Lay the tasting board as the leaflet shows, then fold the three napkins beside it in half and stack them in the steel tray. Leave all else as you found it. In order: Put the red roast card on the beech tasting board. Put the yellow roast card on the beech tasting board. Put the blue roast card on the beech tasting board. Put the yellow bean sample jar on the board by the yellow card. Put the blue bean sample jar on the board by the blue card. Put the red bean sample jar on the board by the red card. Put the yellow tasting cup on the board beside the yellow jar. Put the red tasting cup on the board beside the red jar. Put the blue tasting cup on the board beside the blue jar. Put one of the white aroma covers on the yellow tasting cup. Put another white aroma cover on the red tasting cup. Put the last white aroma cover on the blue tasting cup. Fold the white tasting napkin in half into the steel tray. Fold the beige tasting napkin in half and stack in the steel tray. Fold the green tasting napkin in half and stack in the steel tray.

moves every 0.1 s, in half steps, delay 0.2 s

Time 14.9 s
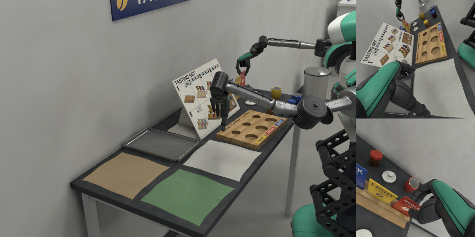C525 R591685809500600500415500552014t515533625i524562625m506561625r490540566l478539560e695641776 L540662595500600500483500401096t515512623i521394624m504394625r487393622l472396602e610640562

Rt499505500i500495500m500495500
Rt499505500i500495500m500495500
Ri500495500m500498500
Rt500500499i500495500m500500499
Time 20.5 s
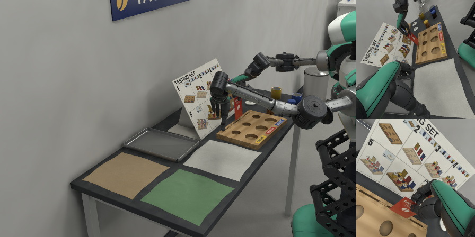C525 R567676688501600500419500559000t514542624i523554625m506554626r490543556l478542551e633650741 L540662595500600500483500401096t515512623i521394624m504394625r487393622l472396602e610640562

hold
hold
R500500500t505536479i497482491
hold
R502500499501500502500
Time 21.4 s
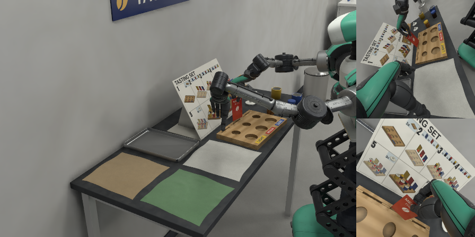C525 R566677686500600501419499559000t515542624i519555625m506552625r490543556l478542551e633651740 L540662595500600500483500401096t515512623i521394624m504394625r487393622l472396602e610640562

R504510498506498506500
R502508499504498507500i496483492m499481488
R501508502504498507500i494486494
R503506501i493489494m498479487
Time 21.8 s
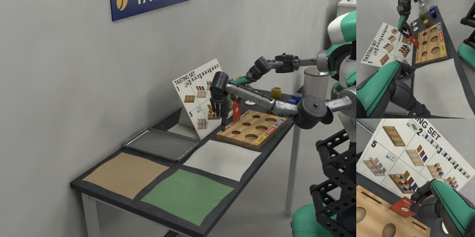C525 R566678686496600504419494558000t515542624i526553625m506553625r490543556l478542551e633651740 L540662595500600500483500401096t515512623i521394624m504394625r487393622l472396602e610640562

R502504499502500504500
R502500499i495485492
Rt505537479i496482491
hold
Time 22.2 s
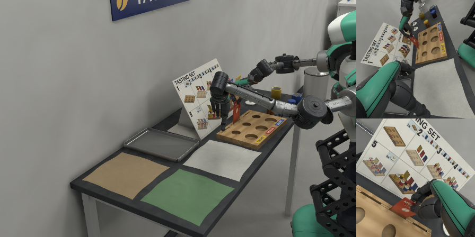C525 R566680686492600506419490557000t514542624i523554625m507553625r490543556l478542551e634652741 L540662595500600500483500401096t515512623i521394624m504394625r487393622l472396602e610640562

Ri493486494m497479487
Rt504534481i495486494m497481489
R501500502502502499500t502528486i497488495m498484491
Rt501524489i499488495m498486493
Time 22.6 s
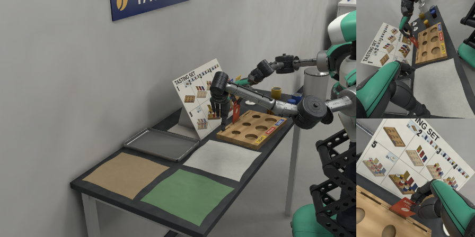C525 R566680686492599506419490557000t514542624i524554625m507553625r490543556l478542551e634652741 L540662595500600500483500401096t515512623i521394624m504394625r487393622l472396602e610640562

R500498500502506499500t501521491i499489495m498488493
R500498500502508499500t500519492i499491496m500489494
R501498497503510496500t501517493i499492497
R502498499503510496500i498494497m501490495
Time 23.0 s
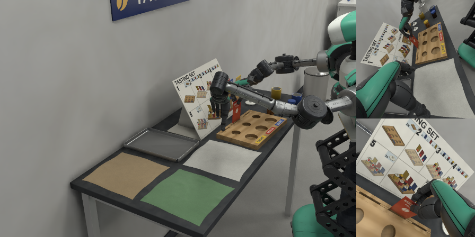C525 R566680687492599507420490559000t514541624i523554625m504553626r490543556l478542551e633652740 L540662595500600500483500401096t515512623i521394624m504394625r487393622l472396602e610640562

Rt500516494i498494498
R500498500502504499500m499491495
Rt500515495m500491496
hold
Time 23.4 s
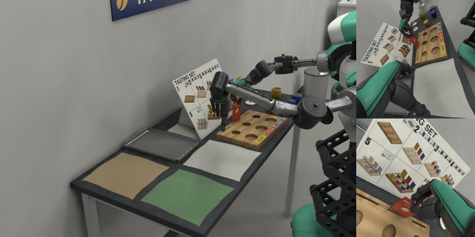C525 R566680686495599509423490563000t514541624i524554625m505553625r490543556l478542551e632652738 L540662595500600500483500401096t515512623i521394624m504394625r487393622l472396602e610640562

Rm500492496
hold
hold
Rt500514495i499494498
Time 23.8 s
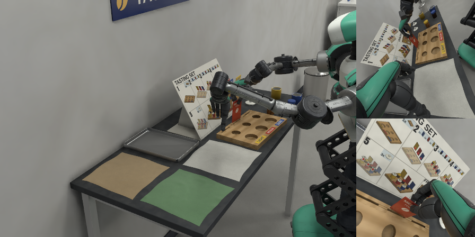C525 R566680686495599510424490564000t514541625i524554625m506553626r490543556l478542551e631652737 L540662595500600500483500401096t515512623i521394624m504394625r487393622l472396602e610640562

hold
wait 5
R500500500500498500500
R500500500498496501500
R501500502497494499500
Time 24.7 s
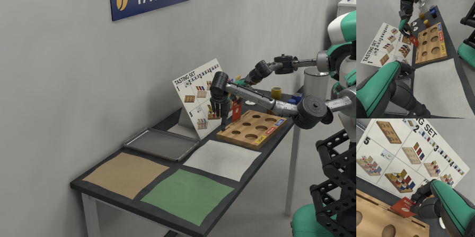C525 R566680686495599510424490564000t514541625i524554625m506553626r490543556l478542551e631652737 L540662595500600500483500401096t515512623i521394624m504394625r487393622l472396602e610640562

R499500503497492499500
R499500503497490499500
R500500500496492502500
R501500502496494502500
